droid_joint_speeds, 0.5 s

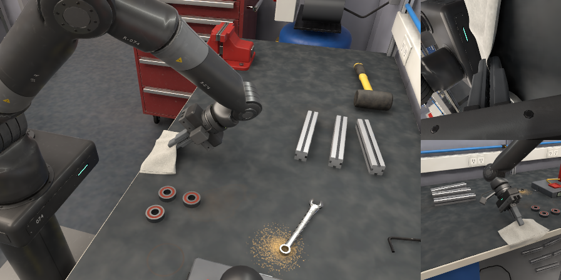R joints 4 42 34 105 -3 86 -63, 401 189 878, -76 -11 -64, 63 9 -77, 2. Camera 688 -440 1416, -23 76 -61, 96 28 0

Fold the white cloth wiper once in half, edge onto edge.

[0.00, 0.07, -0.05, -0.19, 0.01, 0.04, 0.03, 1.00]
